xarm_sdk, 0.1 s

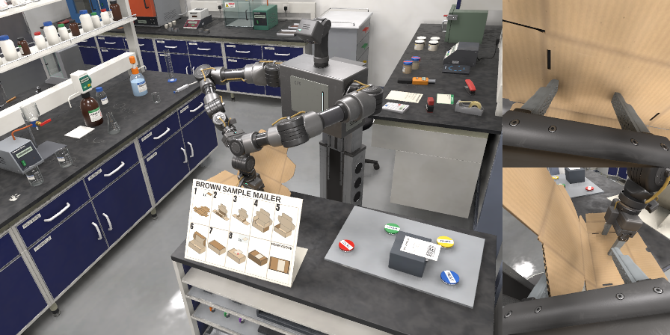R 390 -158 1029, 9 88 -47, 98 1 20, 80. L 483 -6 907, -24 0 -97, 0 -100 0, 88. Base. Camera 1415 1117 1995, -53 -65 -54, -73 68 -9
right.set_servo_cartesian([389.8, -158.3, 1028.7, 156.9, -59.6, 110.6])
right.set_gripper_position(616)
left.set_servo_cartesian([482.5, -6.2, 906.8, 180.0, 13.9, 0.2])
left.set_gripper_position(679)
base.move(0.0, 0.0, 0.0)

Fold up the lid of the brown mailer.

right.set_servo_cartesian([384.9, -158.1, 1026.8, 152.9, -58.7, 114.0])
left.set_servo_cartesian([481.7, -5.4, 903.2, 180.0, 14.1, -0.1])
